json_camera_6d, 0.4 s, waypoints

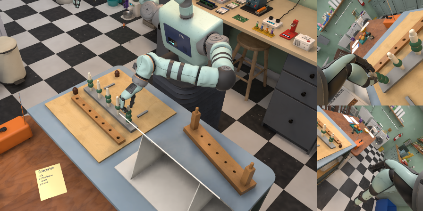R -358 -505 1537, -3 73 69, -75 44 -50, 81, tips 13 -10 103, 18 89 104, 3 90 105. L -123 7 1261, -3 73 69, 73 -45 51, 15, tips 13 -26 104, 18 -52 105, 3 -55 106. Base. Camera 993, 4 -73 -69
{"right": {"position": [-0.358, -0.505, 1.537], "rotation": [0.662, 0.530, -0.529, -0.748, 0.438, -0.498], "gripper": 0.081, "thumb": [0.013, -0.010, 0.103], "index": [0.018, 0.089, 0.104], "middle": [0.003, 0.090, 0.105]}, "left": {"position": [-0.123, 0.007, 1.261], "rotation": [-0.681, -0.516, 0.520, 0.732, -0.452, 0.510], "gripper": 0.015, "thumb": [0.013, -0.026, 0.104], "index": [0.018, -0.052, 0.105], "middle": [0.003, -0.055, 0.106]}, "base": [0.000, 0.000, 0.000]}

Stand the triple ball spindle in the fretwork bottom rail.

{"right": {"position": [-0.358, -0.506, 1.537], "rotation": [0.662, 0.530, -0.529, -0.748, 0.437, -0.499], "gripper": 0.081, "thumb": [0.013, -0.010, 0.103], "index": [0.018, 0.089, 0.104], "middle": [0.003, 0.090, 0.105]}, "left": {"position": [-0.123, 0.008, 1.261], "rotation": [-0.680, -0.521, 0.516, 0.732, -0.447, 0.515], "gripper": 0.018, "thumb": [0.013, -0.024, 0.104], "index": [0.018, -0.053, 0.105], "middle": [0.003, -0.055, 0.106]}, "base": [0.000, 0.000, -0.001]}
